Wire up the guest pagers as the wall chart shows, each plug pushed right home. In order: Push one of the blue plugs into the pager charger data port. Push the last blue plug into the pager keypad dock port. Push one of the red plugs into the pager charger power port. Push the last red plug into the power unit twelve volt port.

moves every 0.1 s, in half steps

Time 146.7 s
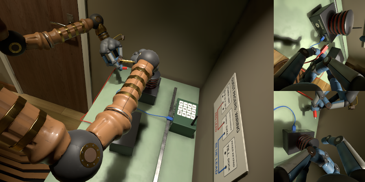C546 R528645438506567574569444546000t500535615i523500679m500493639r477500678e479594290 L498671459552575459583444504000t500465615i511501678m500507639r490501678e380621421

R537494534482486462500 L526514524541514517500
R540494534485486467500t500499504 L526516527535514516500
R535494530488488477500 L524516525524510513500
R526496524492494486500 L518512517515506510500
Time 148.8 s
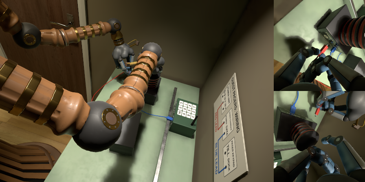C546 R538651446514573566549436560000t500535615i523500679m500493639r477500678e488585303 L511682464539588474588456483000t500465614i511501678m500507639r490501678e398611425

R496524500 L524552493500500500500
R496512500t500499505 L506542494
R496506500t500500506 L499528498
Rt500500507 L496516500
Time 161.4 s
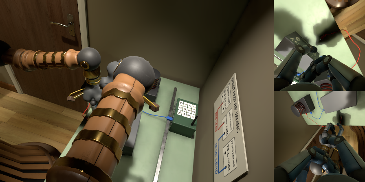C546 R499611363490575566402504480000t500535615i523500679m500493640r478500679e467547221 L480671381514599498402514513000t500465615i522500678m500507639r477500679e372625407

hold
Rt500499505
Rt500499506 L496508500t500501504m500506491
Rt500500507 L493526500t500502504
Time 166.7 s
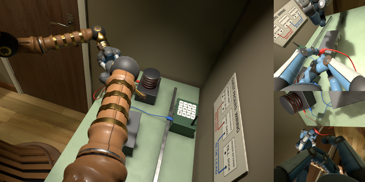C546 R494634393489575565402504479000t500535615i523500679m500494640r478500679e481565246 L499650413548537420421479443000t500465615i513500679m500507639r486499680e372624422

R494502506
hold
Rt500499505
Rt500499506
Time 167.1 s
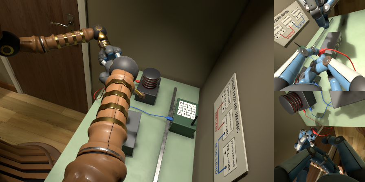C546 R494634393489575565402504480000t500534614i523500679m500493639r478500679e481565246 L500649414548535419421477443000t500465615i513500679m500507640r486499680e373624422

R498502504t500500507
R498512515501500497500
R498524527
R500538538502500496500t500499507 L497498502
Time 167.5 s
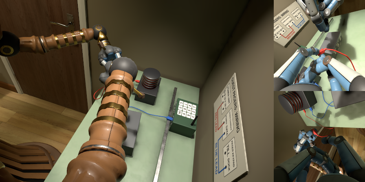C546 R494637396490575566402505479000t500535615i523500679m500493640r478500679e482568249 L500649414548535419421478443000t500465615i513500679m500507640r486499680e373624422

R503544543503500493500t500498504
R499540540503502493500
R498532532501502495500
R497522523t500499505
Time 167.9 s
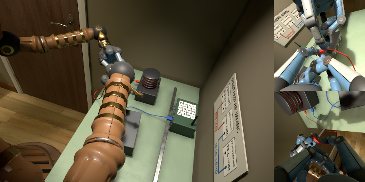C546 R495646404492574567402508480000t500534614i523500679m500493639r478500679e482575257 L500649414548535419421478443000t500465615i513500679m500507639r486499680e373624422

R499514514502502496500t500500506
hold
Rt500500507
R496498500
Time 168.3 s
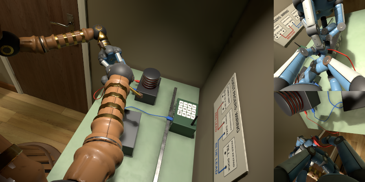C546 R495648407494573568402510481000t500535615i523500679m500493639r478500679e482577258 L500649414548535419421478443000t500465615i513500679m500507640r486499680e373624422

Rt500499507
Rt500498504
Rm500494491
R497498502
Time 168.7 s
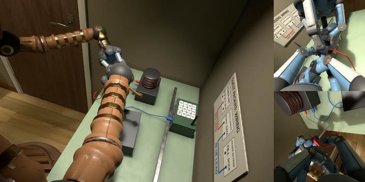C546 R495648407494573568402510481000t500535615i523500679m500493640r478500679e481577258 L500649414548535419421478443000t500465615i513500679m500507639r486499680e373624422

Rt500499505
Rt500499506
Rm500494491
Rt500500507
Ri497500500r502500500
Ri495500500r505500500
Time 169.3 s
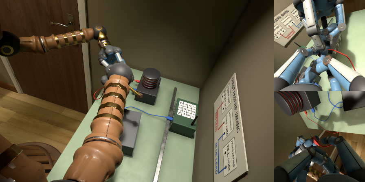C546 R495648407494573568402510481000t500535615i521500679m500493640r479500679e481577258 L500649414548535419421478443000t500465615i513500679m500507639r486499680e373624422

Rt500499504i495500500m500494491r505500500
Rt500498504i495500500m500494491r505500500
Ri494500499r506500499
Rt500499505i493500498r507500498
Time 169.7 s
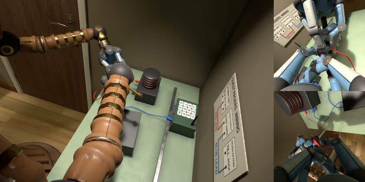C546 R495648407494573568402510481000t500534614i515500679m500493639r485500679e481577258 L500649414548535419421478443000t500465615i513500679m500507640r486499680e373624422

Ri492500497m500494491r508500497
Rt500500506i492500496r509500496
Rt500500507i491500496r509500496
R498498501r510500495
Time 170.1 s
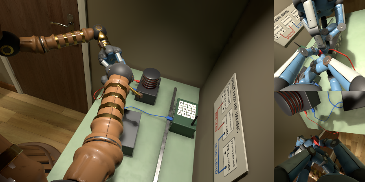C546 R495648407494573568402510481000t500535615i511500678m500493640r489500678e481577258 L500649414548535419421478443000t500465615i513500679m500507640r486499680e373624422

Ri491500496r511500494
Rt500498504i489500494m500494491r512499493
Ri488500493
Ri488499493 Li496500498m500506491r504500498
Li505500500r495500500
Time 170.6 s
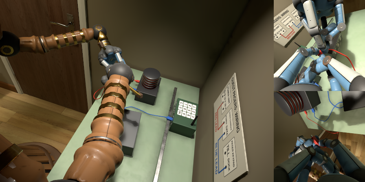C546 R495648407494573568402510481000t500534614i511500678m500493639r489500678e482577258 L500649414548535419421478443000t500465615i513499679m500507640r485499680e373624422

Lt500501504m500506491
Li505501501r495500501
Li505501500r495501500
Lt500501505i505500500
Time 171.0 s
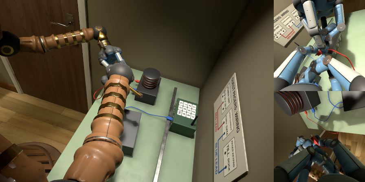C546 R495648407494573568402510481000t500534614i511499678m500492639r489499678e482577258 L500649414548535419421478443000t500465615i519500679m500507640r480499680e373624422

Lt500501506
Li502500500
Lt500500507m500506491
hold
hold
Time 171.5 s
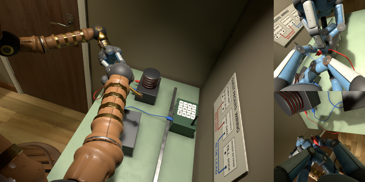C546 R495648407494573568402510481000t500534615i511499678m500492640r489499678e482577258 L500649414548535419421478443000t500465615i522500679m500507640r478500679e373624422

Lt500502504m500506491
hold
hold
R496494498 L496494512t500501505
R494488490 L490490530t500500506m500506491
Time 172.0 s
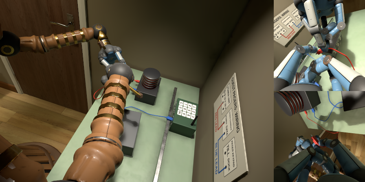C546 R495648406494573568402510481000t500534614i511499678m500493640r489499678e482577258 L499649416548535419421478443000t500466614i522500679m500507639r478500679e373623423

R490484480497500499500 L487486543498500501500
R487484471495502499500 L488484549500500504500t500500507
R477496462489508497500 L500494523501500513500e531486509
R467516457482514494500 L517508478501502525500
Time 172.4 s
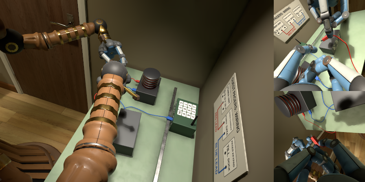C546 R493646400497576565402511483000t500534614i511499678m500492640r489499678e479575253 L498647423546537419422474443000t500465615i522500679m500507640r478500679e376622425

R463530459477516493500 L529518443503504531500t500501504m500506491
R466538462476518491500 L535524430504502530500t500502504
R465542465475520489500 L537524426504500530500
R464542468472520489500 L534524425505500532500t500501505
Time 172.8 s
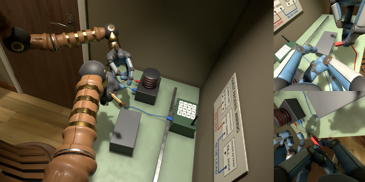C546 R486654391510586550401515494000t500534614i511499678m500492639r489499678e473582252 L506653408534548419429456444000t500466614i522500679m500507639r478500679e386618423

R463542471471522487500 L533524424508498537500t500500506m500506491
R465542472467528485500e486554553 L532522425512496542500
R464542475466530483500e486558569 L533520426513496544500t500500507
R465542477465530481500e487556578 L534522425514496543500
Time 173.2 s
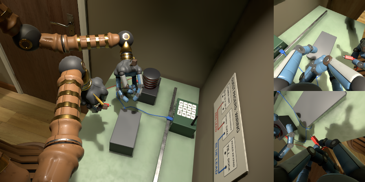C546 R479665382529593523404527511000t500534614i511499678m500492640r489499678e469593261 L515660390515563424450439439000t500465615i522500679m500507640r478500679e399611420

R467542476468528482500 L534522428514494538500
R468540475475522485500 L531520432511494530500t500502504m500506491
R472534477481514488500 L524514443510496520500
R478526483488510491500 L518510456507498512500
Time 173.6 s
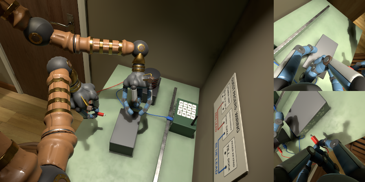C546 R474673376540591503410539519000t500534614i511499678m500492639r489499678e466601272 L521665375503571429465434433000t500466614i522500679m500507640r478500679e415600415

R485516490492506495500 L508506474506498506500t500501505
R492506498 L501500490503498501500t500500506m500506491
L497498499
Lt500500507
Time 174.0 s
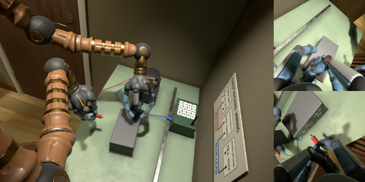C546 R473675376542591500411541520000t500534614i511499678m500492640r489499678e465602274 L522666373502572431467435432000t500465615i522500679m500507639r478500679e417597414

hold
R508506498 L497508502
R523518495 L494524501t500501504m500506491
R538534493 L494534501
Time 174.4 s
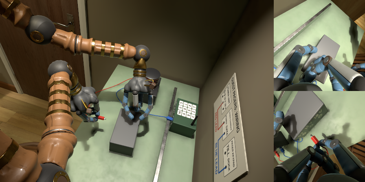C546 R476678375542591500411541520000t500534614i511499678m500492639r489499678e466602274 L522669373502572430467435432000t500465615i522500679m500507640r478500679e418597414

R550546493499500498500e500496493 L495540503
R542552493 L495536503t500501505
R521554496 L494524501t500501506
R506544499502500499500 L496512500m500506491
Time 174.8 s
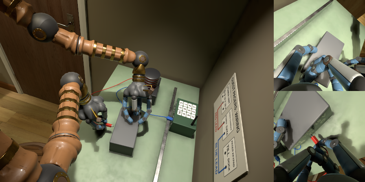C546 R484690374542591499411542520000t500534614i511499678m500493640r489499678e465602274 L522677374502572430467435432000t500465615i522500679m500507639r478500679e420594415

R500530500 L494506501t500500507
R497516499 L494502501m500506491
L496500500
R498498501 Lt500502504m500506491
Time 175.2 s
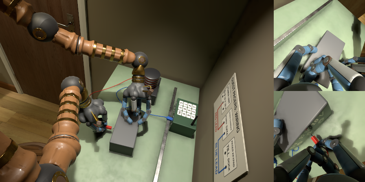C546 R484693373542591500411542520000t500534614i511499678m500492639r489499678e465602274 L522678374502572430467435432000t500465615i522500679m500507640r478500679e420594415

hold
hold
R500498500500502496500 L496500500t500501505
R503500501499502491500 L496506500t500500506m500506491
R501500502 L494506501
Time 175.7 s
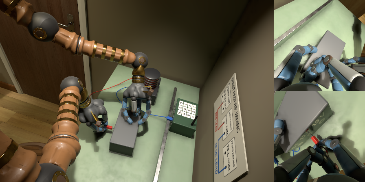C546 R485693373545589499413544521000t500534614i511499678m500492640r490499678e465603275 L522679374502572430467435432000t500465615i522500679m500507639r479501679e421593415

Lt500500507r498499500
R500498500499500498500 Lr496496501
Lr494494502
Lt500501504m500506491r492492503
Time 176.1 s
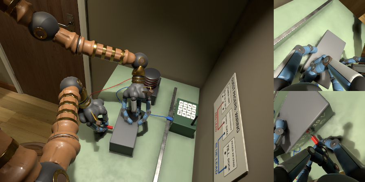C546 R486693373546589499413546520000t500534614i511499678m500492640r490499678e465603275 L521679374502572430467435432000t500465615i522500679m500507640r479502678e421593415

R496498500 Lr491491503
Lr490491504
R500498500 L494504501t500501505r491491504
R502500499 L494506501t500501506r493491503
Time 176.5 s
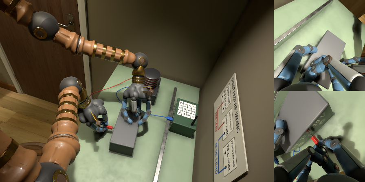C546 R486693373546589499413546520000t500534614i511499678m500492639r490499678e465603275 L522679373502572430467435432000t500465615i522500679m500507640r478501678e421593415

R504500500 L494506501m500506491r494491503
R504498500 L494508501t500500507r495491503
R504498500 Lm500506491r495491503
R504498500 Lr495491503
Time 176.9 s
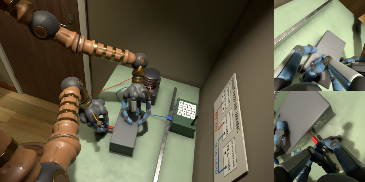C546 R487694373546589499413545520000t500534614i511500678m500492640r490500678e465602275 L521679374502572430467434432000t500465615i522500679m500507640r480502677e422592415

R506498499 Lt500502504m500506491r493491503
R506498499 Lr492491504
R506498499 Lr491491504
R508498498 Lt500501505r490491504
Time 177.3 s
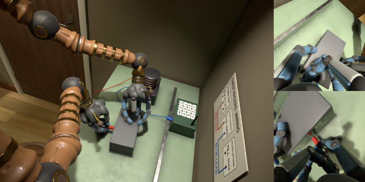C546 R488693373546589499413545520000t500534614i511501678m500492639r490501678e465602275 L521679374502572430467434432000t500466614i522500679m500507640r480503678e422592415

Lt500500506m500506491r489491505
Lr488491505
Lt500500507
hold
hold
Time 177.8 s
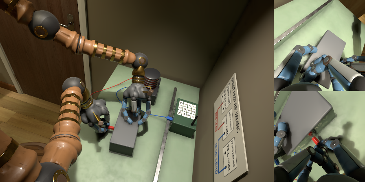C546 R488693373546589499413545520000t500534614i511502678m500492640r490502678e466602274 L522679374502572430467435432000t500465615i522500679m500507640r479503678e422592415

R508500498 Lt500501504m500506491
R514500496
R516498495
R517498494 Lt500501505
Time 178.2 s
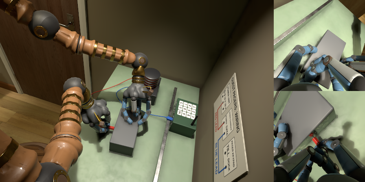C546 R489693373546589499413545520000t500534614i511505678m500492639r490505678e466601274 L522679374502572430467435432000t500465615i522500679m500507640r479503678e422592415

R519500496499502498500t500500507i489492493r511492493 Lt500501506
R519500496t500500505m500494491e497502499 Lm500506491
R514500496t500499504 Lt500500507
Rm500494491 Lm500506491
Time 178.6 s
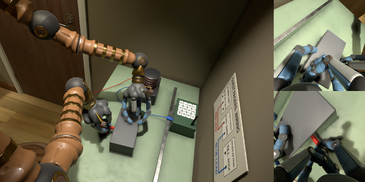C546 R490693373545589499413545521000t500534614i511505677m500493640r490505677e465602274 L522679374502572430467435432000t500465615i522500679m500507639r479502678e422592415

Rt500499505
Rt500500506 Lt500502504m500506491
hold
hold
R507500496 Lt500501505
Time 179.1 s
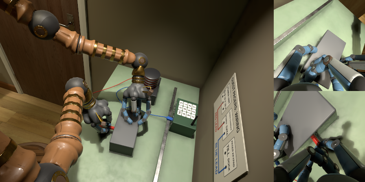C546 R490693373545589499413545521000t500535615i511505677m500493640r490505677e465602274 L522679374502572430467435432000t500466614i522500679m500507639r479502678e422592415

R502500499 Lt500500506m500506491
R499498498 L495504499
R499498498 L495498499t500500507
L493488500
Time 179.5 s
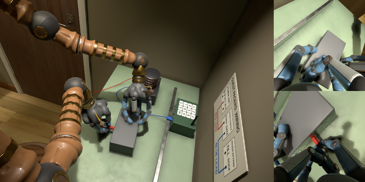C546 R489694373546589499413545521000t500535615i511501677m500493640r490501677e465602274 L522678374502572430467435432000t500465615i522500679m500507640r477500679e422593415

L493480500r490491504
L494484501t500501504m500506491r493494502
L496492500r501500500
Lt500501504r508507497
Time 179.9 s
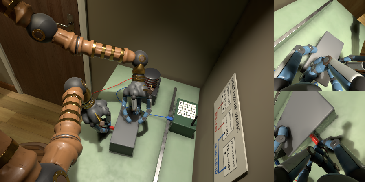C546 R489694373546589499413545521000t500535614i511501677m500493639r490501677e465602274 L521676374502572431467435432000t500465615i522500679m500507639r471495681e420595414

Lt500501505r509507497
Rt500499507i505500501m500494491r495500501 Lt500501506r505504498
Rt500499505m500494491 Lm500506491
Rt500499504i505500501r495500501 Lt500500507
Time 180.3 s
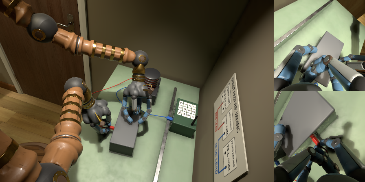C546 R490693373546589499413545521000t500535615i514502678m500493640r486502678e465602274 L522676374502572431467435432000t500465614i522500679m500508638r478500679e420595414

Ri505499500r495498500
Rt500499505i505499500r495497500
Ri505500500r495496500 Lt500501504m500506491
Rt500500506i505500500m500494491r495498500
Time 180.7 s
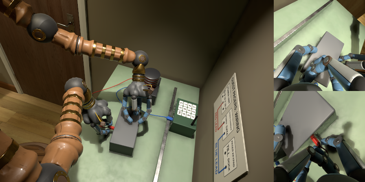C546 R490693372546589498413546521000t500534614i519501678m500492639r481499678e465602274 L522676374502572431467435432000t500465615i522500679m500507639r478500679e420595414

Rt500500507i504500500r496500500
Rr498501500 Lt500501505
Ri501499501m500494491r499501501 Lt500501506
Rt500499504m500494491r500501501
Rm500494491 Lt500500507
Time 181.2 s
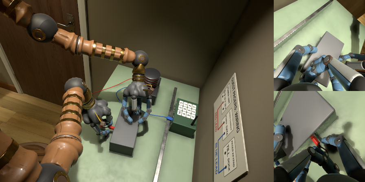C546 R490693373546589499413546521000t500535615i523500679m500493639r477500679e465602274 L522676374502572431467435432000t500465614i522500679m500507638r478500679e420595414

Rt500499504
R496496500t500499505 L496494500
R491480501t500499506 L496482500t500501504
R487460501 L496468500t500502504
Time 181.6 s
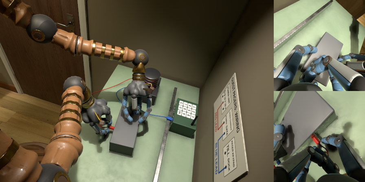C546 R489691373546589499413546521000t500534614i523500679m500492639r477500679e466602274 L522673374502572431467435432000t500465615i522500679m500507639r478500679e419596414

R481434500t500500507 L496450500
R478412499e513488490 L495436499t500501505
R482394501e512488493 L496426500t500500506
R487386501t500499504e515486498 L496424500
